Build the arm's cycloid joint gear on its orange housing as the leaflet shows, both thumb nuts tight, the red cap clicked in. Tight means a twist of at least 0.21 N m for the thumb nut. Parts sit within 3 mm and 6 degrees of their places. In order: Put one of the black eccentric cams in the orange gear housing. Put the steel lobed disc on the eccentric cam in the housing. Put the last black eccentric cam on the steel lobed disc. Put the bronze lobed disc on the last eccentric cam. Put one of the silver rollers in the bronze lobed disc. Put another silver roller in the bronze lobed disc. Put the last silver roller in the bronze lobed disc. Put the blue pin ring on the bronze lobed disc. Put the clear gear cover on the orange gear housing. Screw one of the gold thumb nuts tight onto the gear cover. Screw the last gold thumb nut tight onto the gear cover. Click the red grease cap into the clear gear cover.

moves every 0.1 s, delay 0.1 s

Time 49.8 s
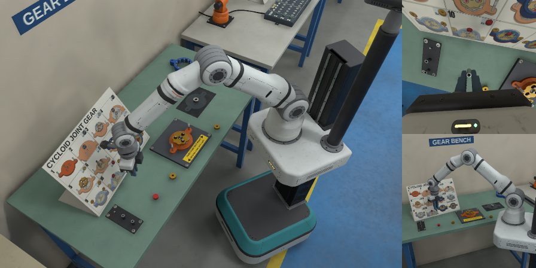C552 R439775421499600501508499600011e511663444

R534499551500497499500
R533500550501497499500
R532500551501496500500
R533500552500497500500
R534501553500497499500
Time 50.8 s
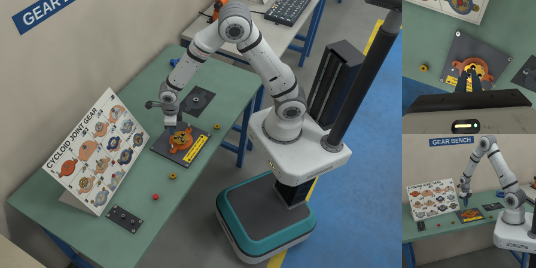C552 R473780474499600501498499600011e526645472

R503513505
hold
R500502500
hold
hold
R500502499
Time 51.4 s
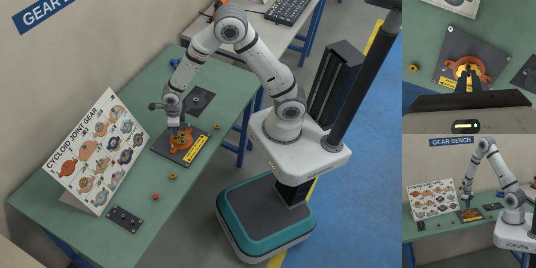C552 R474784476499600501497499600011e524646473

R500504498
R500504498
R500503499
R500503500
R500503500
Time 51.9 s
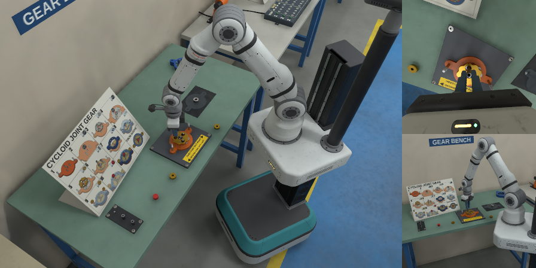C552 R474786475499600501497499600011e523647472

R499503500
R500504500
R500506500
R500507500
R500507500
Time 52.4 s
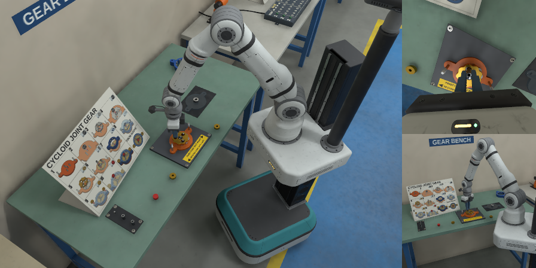C552 R474788475499600501497499600011e521648472

R500507500
R501508500
R501507500
R500504500
hold
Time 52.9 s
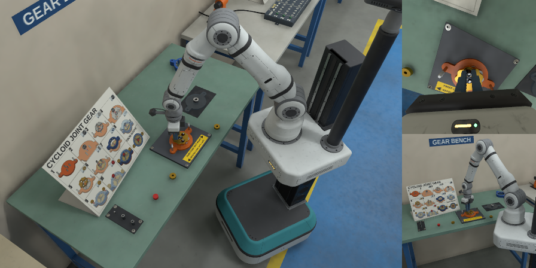C552 R474792475499600501497499600011e519651473

hold
R500501500500500500514
R500501500500500500508
hold
hold
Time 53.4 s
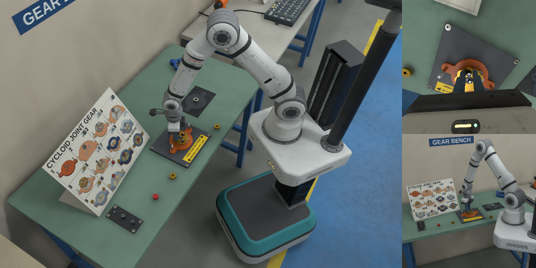C552 R474792475499600501497499600021e519651473

R500495500
R501484500
R498475493500501500500
R492472482500502500500
R484476469500504500500
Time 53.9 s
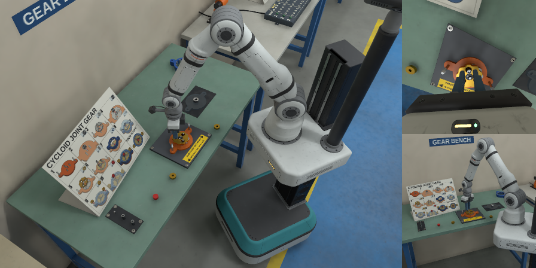C552 R474786474499600501498499600019e523648472

R476483456500506500500
R472490447500508500505
R471495443500509500500
R471497442499510500500
R471498442499510500500
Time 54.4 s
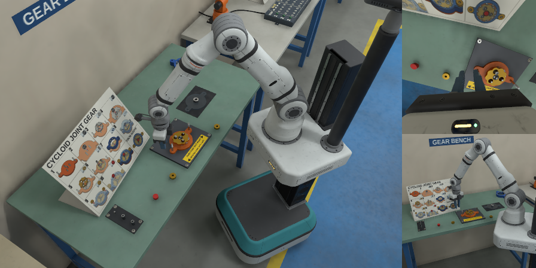C552 R460778448500600502511498599024e521650456

R471499442499510501500
R472500442499510501500
R472500443499510500500
R471500444500510500500
R471502444500510500500
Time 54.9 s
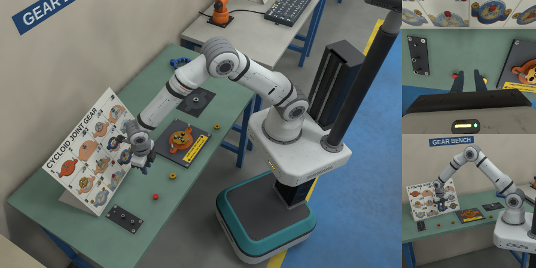C552 R445777418500600502530498596024e513661441

R472504444499510501500
R474508445499509501500
R476512446499508500500
R480517456500506500500
R486521472500504501500
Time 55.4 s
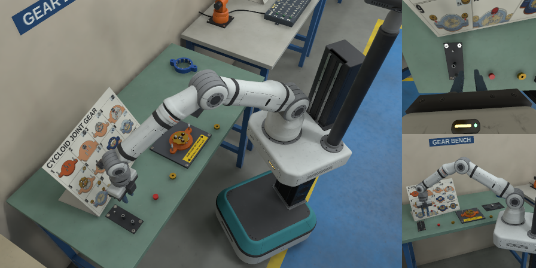C552 R432781389501600502545498589024e505682426

R493518487499503501500
R498509496
hold
hold
hold
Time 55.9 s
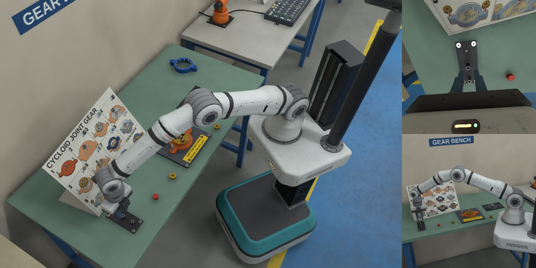C552 R429787383500600501548499588024e503688424

hold
R498512500
R496522500
R497522500
R499513500
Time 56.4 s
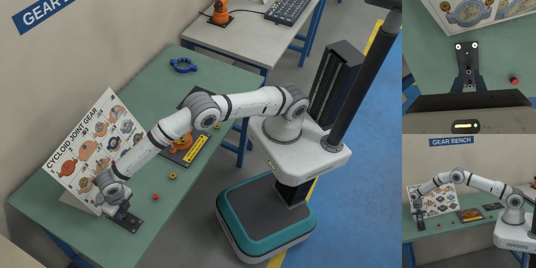C552 R428794383500600501548499588024e502693423

R500505500
hold
hold
R501500500500500500476
hold
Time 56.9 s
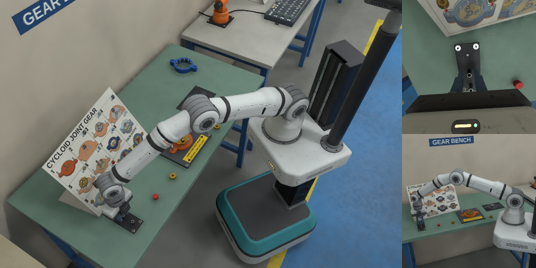C552 R428796383500600501548499588024e501694423

hold
hold
hold
hold
R500498500
R500490500
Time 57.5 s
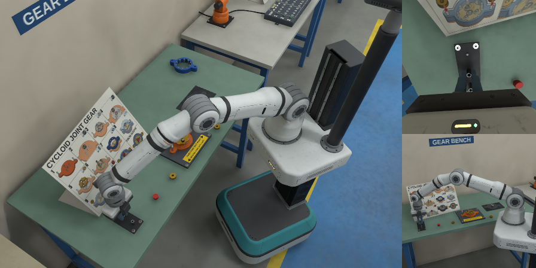C552 R428796383500600501548499588011e501693423

R500481500
R501473500
R501472500
R501481501
hold
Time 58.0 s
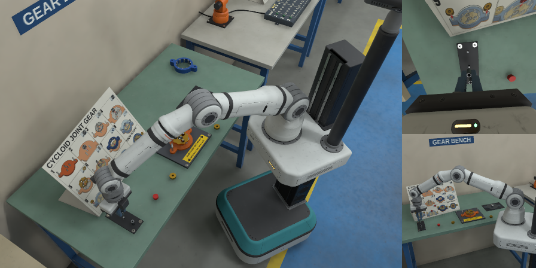C552 R428785383500600501548499588011e504687424

hold
hold
R506488510500502500500
R513479521500504500500
R522478536500506500500
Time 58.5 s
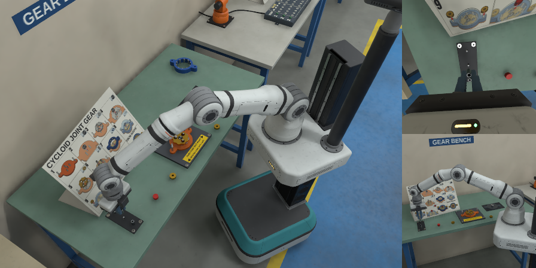C552 R429783385500600501549499587011e504685425

R529487546500507500500
R532492551500508500500
R533493552501509499500
R532496553501509499500
R532498554500509500500
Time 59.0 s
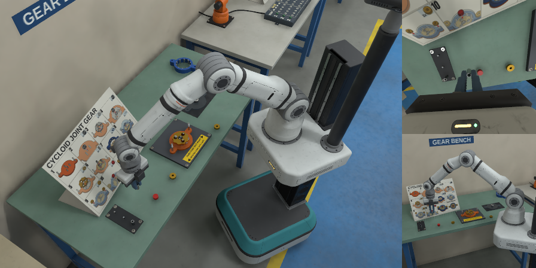C552 R445775410500600501561499579011e515659441

R533499554500510500500
R534498553501510499500
R534499552501510499500
R533500551501510500500
R533501552500509500500
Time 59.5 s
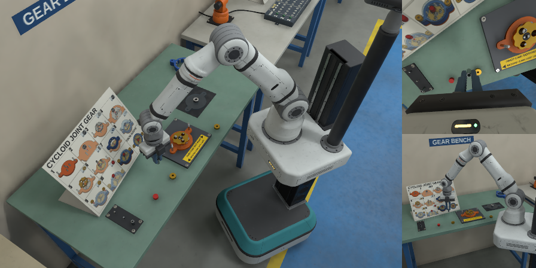C552 R460775436500600501573499568011e523648452

R532502552500509499500
R532505552500509499500
R531508549501508500500
R525512538501506500500
R518515526501504500500
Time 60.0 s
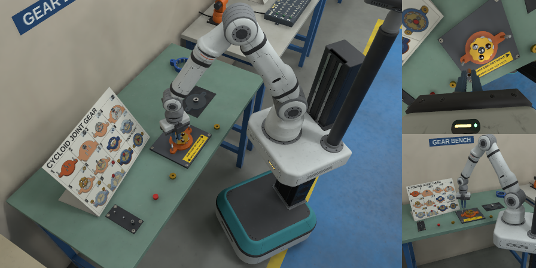C552 R477777463500600501583500555011e531641466

R508515514
R502512505
R500507501
hold
hold
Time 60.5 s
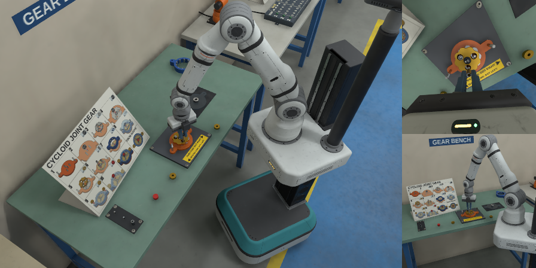C552 R481784470500600501585499552011e528643470

hold
R499502501
R499504502
R499504502
R499503500
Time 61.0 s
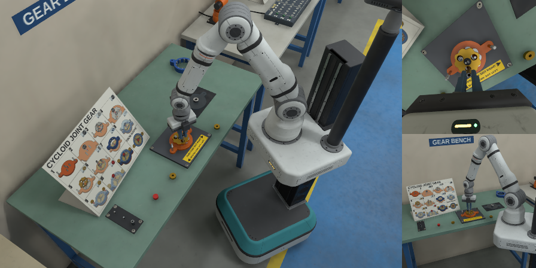C552 R481785471500600501585499552011e527644470

R499503500
R500504500
R500504500
R500505500
R500506500
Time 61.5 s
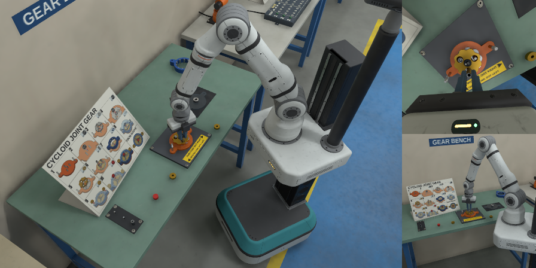C552 R481787471500600501585499552011e526645470

R500507500
R500507500
R500507500
R500507500
R500506500
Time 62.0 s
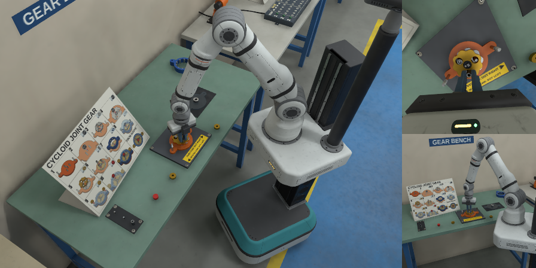C552 R481791471500600501585499552011e522648470

R500504500
hold
hold
R501501500500500500514
R501501500500500500508
hold
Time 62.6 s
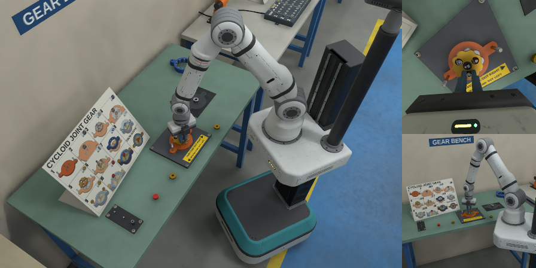C552 R481792471500600501585499552011e522648470

R500501500
R500495500
R500484500
R497474493500499500500
R491471481500497500500
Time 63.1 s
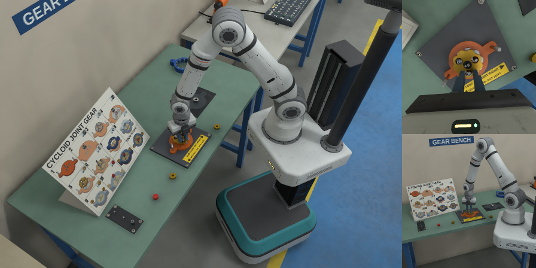C552 R481789471500600501585499552019e524646470

R483476466500493500500
R478484453500489500500
R475489445500487500505
R474493442500485499500
R473495442499484499500
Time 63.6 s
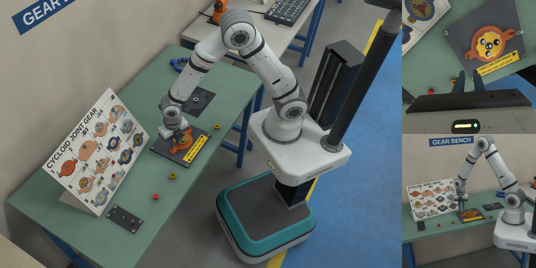C552 R472778452500600502577499564021e528644460

R473497442499484500500
R473499443499483501500
R473501443500482500500
R471503444500483500500
R470503444499483500500
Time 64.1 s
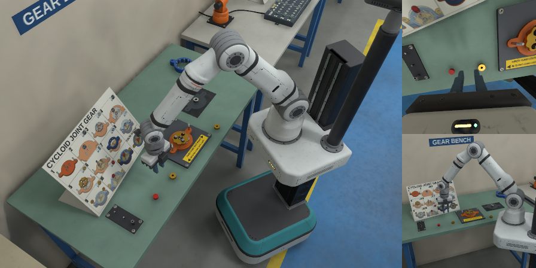C552 R459777421500600502554498584024e521652445

R471503443499483500500
R472503442499484501500
R474507443499485501500
R475510446499487500500
R479515457500489500500
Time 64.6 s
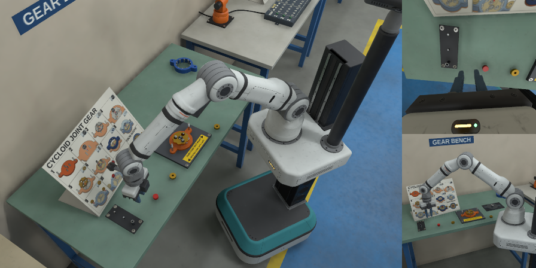C552 R444779391500600502527499596024e513668429

R487520472500492501500
R494518487
R498509496499499501500
hold
hold
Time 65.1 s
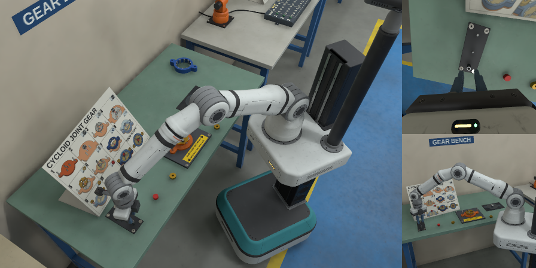C552 R438787377499600502515499599024e508682421

hold
hold
R499512501
R498524501
R499524501
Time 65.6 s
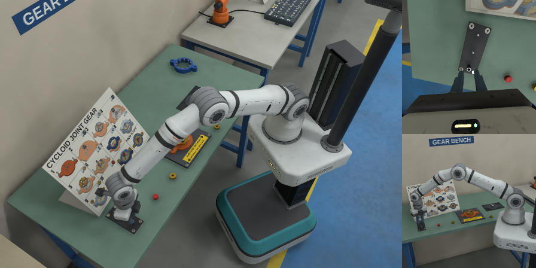C552 R438790378499600501515499599024e508683421

R500514500
R501505500
R501502500
hold
hold
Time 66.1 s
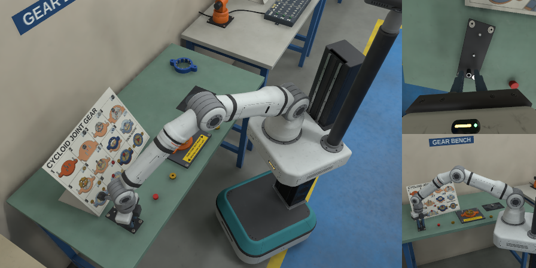C552 R438796378499600501515499599024e506687420

R500500500500500500476
hold
hold
hold
hold
hold
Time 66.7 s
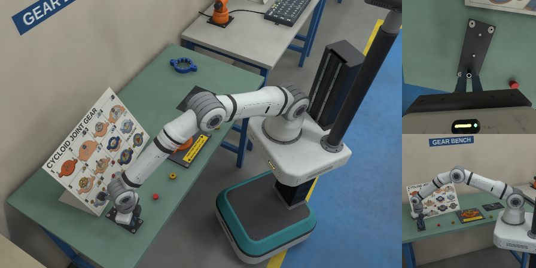C552 R438796378499600501515499599011e506687420

R500498500
R500490500
R500481500
R500473501
R500472501
R500481501
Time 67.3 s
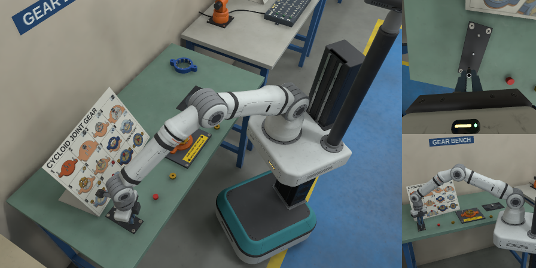C552 R438789378499600501515499599011e507684421

hold
hold
hold
R505488512500496500500
R512477526500492500500
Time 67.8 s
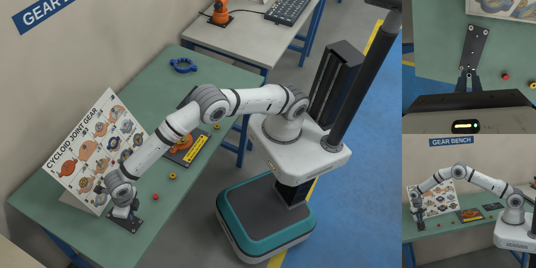C552 R438784378499600501515499599011e508681421

R519474543500489500500
R524482553500487499500
R526491559500485499500
R526496560501483500500
R527499561501482500500
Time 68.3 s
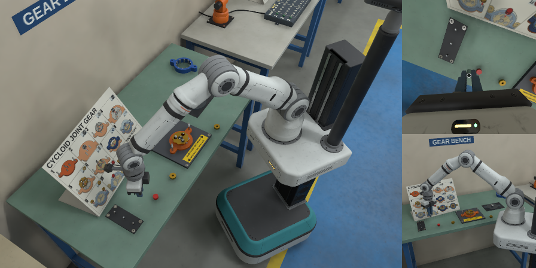C552 R449775403499600500491500600011e517658438

R527500560501482499500
R527500560500482499500
R527498560500482500500
R528498560501482500500
R527499560501482500500
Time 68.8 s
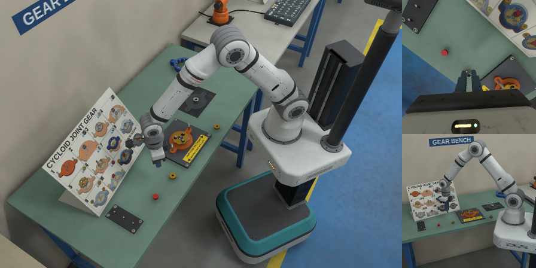C552 R463774435498600500459500591011e526646454

R527501560501482500500
R527503560501483500500
R526505560501484499500
R525508559501486499500
R520514550501488500500
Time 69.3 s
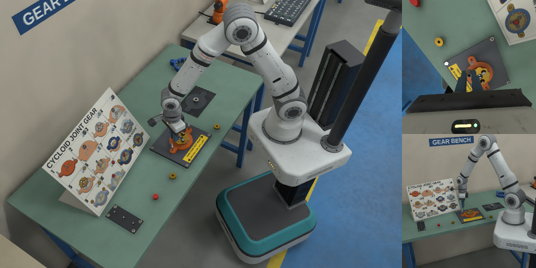C552 R476776463498600500435499576011e531641466

R515518538501491500500
R508518521501494500500
R502514507
R500508500
hold
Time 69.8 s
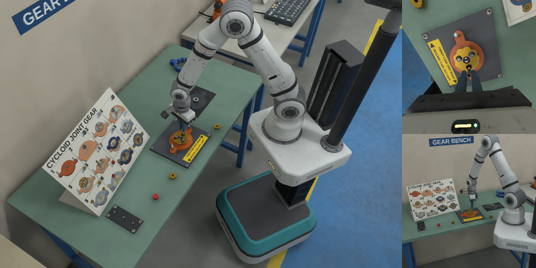C552 R482784480498600500425499566011e528643475

hold
hold
R499502500
R499503500
R499504500
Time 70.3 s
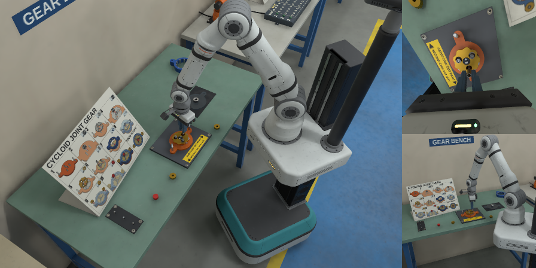C552 R482785480498600501425498566011e528644475

R500503500
R500502500
R500502500
R500504500
R499505500
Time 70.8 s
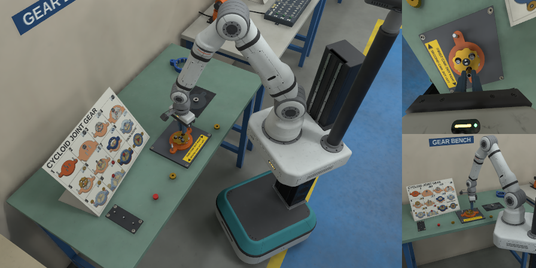C552 R482786480498600500425499566011e526645475

R500506500
R500506501
R500508501
R500508500
R500508500500500500500
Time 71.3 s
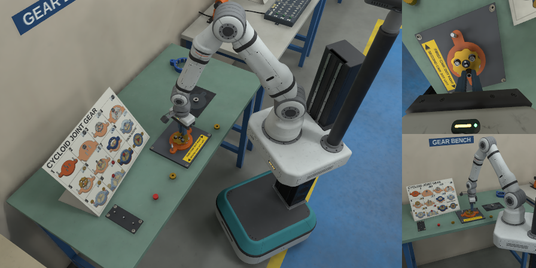C552 R482790480498600500425499566011e523647475

R500506500
R500504500
hold
hold
R500502500500500500514
R500502500500500500508
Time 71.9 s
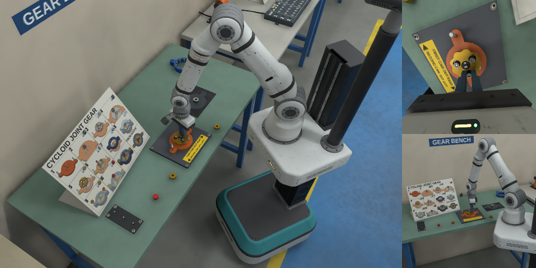C552 R482792480498600500425499566011e522648476

hold
hold
hold
hold
R500495500
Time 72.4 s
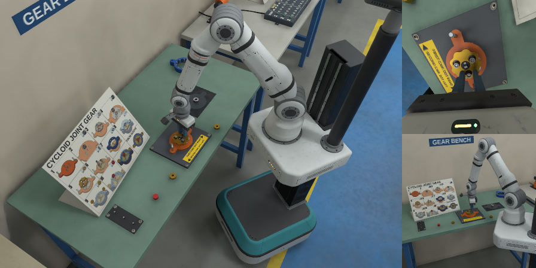C552 R482792480499600500425499566019e522649476

R500484500
R500475507500501500500
R501473520500504500500
R499476537500507500500
R498482552500511500500
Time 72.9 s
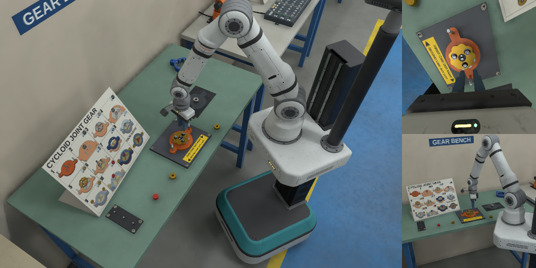C552 R482781488498600500429499570019e530643479

R498488560500514500540
R498494563500516500540
R498497563500517500540
R498498562501517499540
R499499562501518499540
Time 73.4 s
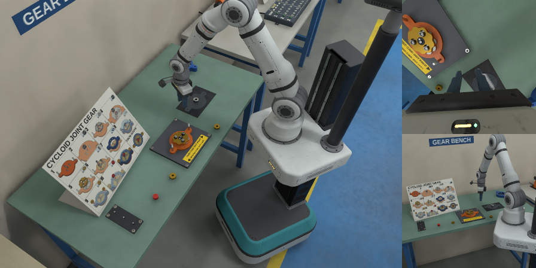C552 R480777520499600500452499587043e532645495

R499500562501519500540
R499501562500519500540
R499501561500519500540
R498501561501519500540
R498501561501519500500
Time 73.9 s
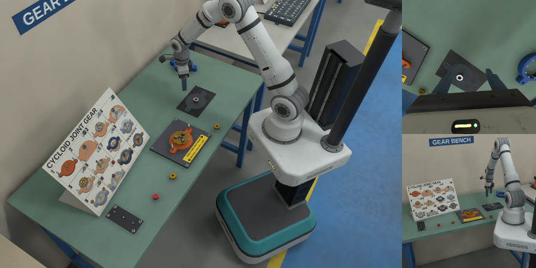C552 R479777552499600500484500599088e531653511

R498500562501518500500
R498500563501518500500
R497502564501517500500
R496505563501517500500
R497510562500516500500
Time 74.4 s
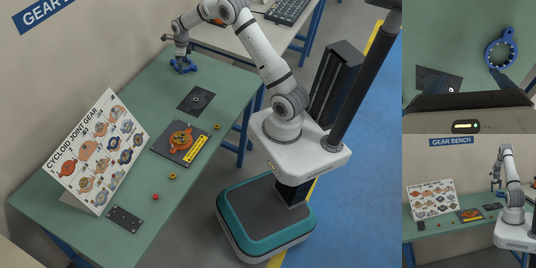C552 R478778585500600501517499599110e530668529

R498514560500514500500
R499519548501512500500
R499522529501508501500
R499518512501504501500
R499509504501502500500
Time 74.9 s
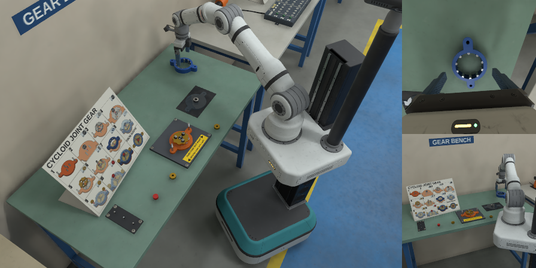C552 R477788606500600501535500594110e528687541

R499502501
hold
hold
R500516499
R499531498
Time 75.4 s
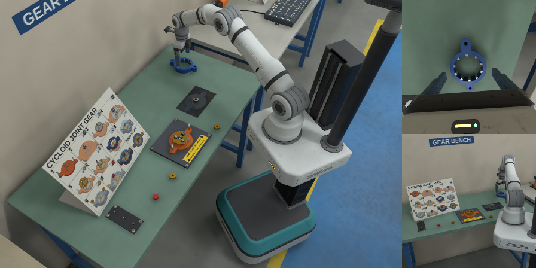C552 R477788606500600502535499594110e528687541

R499532498
R500519500
R501508499
hold
R499501500
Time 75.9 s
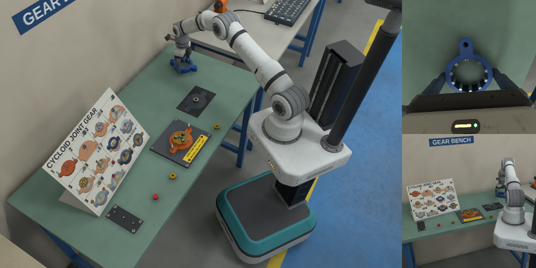C552 R476800606500600501535499594110e526694543

hold
R500500500500500500460
R500500500500500500460
R500500500500500500460
hold
R500500500500500500490
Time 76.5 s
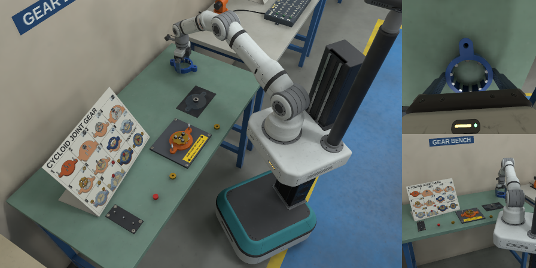C552 R476800606500600501535499594104e526694543

R500500500500500500490
R500495499500500500490
R500486499
R500475500
R500468500
